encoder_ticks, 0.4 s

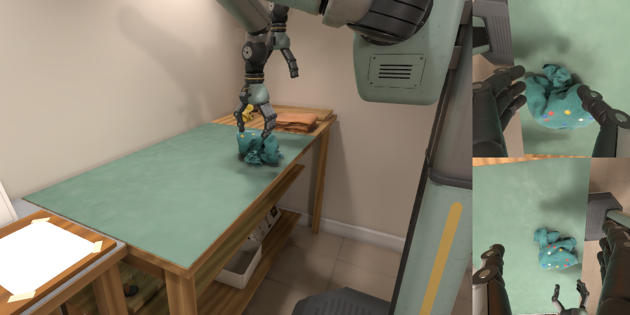R joints 138 49 -127 116 -79 28 -30, 469 -289 1103, 0 0 -100, -100 0 0, 126, tips 0 -75 145, 23 74 147, 0 74 147, -23 74 147. L joints 107 12 -110 113 -68 10 10, 422 9 954, 0 0 -100, 100 0 0, 70, tips 0 45 145, 23 -42 147, 0 -42 147, -23 -42 147. Torso joints 753. Base. Camera 34 819 1207, 46 -81 -36, -87 -49 -1
3623,2600,601,3366,1154,2363,1707,126,0,-75,145,23,74,147,0,74,147,-23,74,147,3271,2184,795,3333,1271,2157,2159,70,0,45,145,23,-42,147,0,-42,147,-23,-42,147,753,0,0,2048

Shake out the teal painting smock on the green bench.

3623,2600,601,3366,1154,2363,1708,126,0,-75,145,23,74,147,0,74,147,-23,74,147,3205,2133,764,3282,1298,2097,2156,70,0,45,145,23,-43,147,0,-43,147,-23,-43,147,753,0,0,2048
